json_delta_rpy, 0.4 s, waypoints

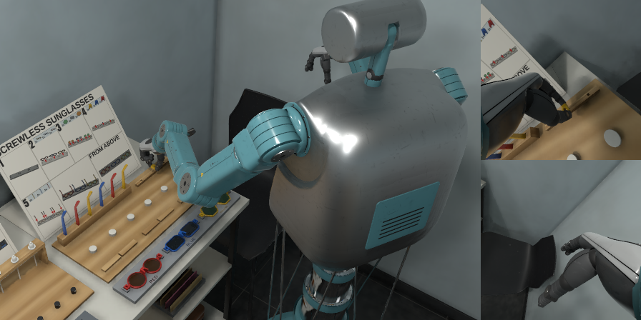R 485 -201 309, 0 0 -100, 100 0 0, 96, tips 15 -12 123, 21 106 124, 4 106 125. L 560 339 48, 1 -4 -100, -87 -50 2, 5, tips 15 -32 124, 16 -60 125, 7 -44 69. Base. Camera -757 772 1264, 66 -38 -65, -45 -89 7

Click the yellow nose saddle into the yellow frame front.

{"right": {"position": {"x": 0.1, "y": 0.2, "z": -0.1}}, "left": {"position": {"x": 0.0, "y": 0.0, "z": 6.0}, "rotation": {"roll": 0.1, "pitch": -0.2, "yaw": -0.3}, "grip": 0.00, "thumb": {"thumb_x": 0.8, "thumb_y": -10.1, "thumb_z": -2.8}, "index": {"index_x": 1.7, "index_y": 11.0, "index_z": -3.5}, "middle": {"middle_x": 0.0, "middle_y": -0.1, "middle_z": -4.4}}}
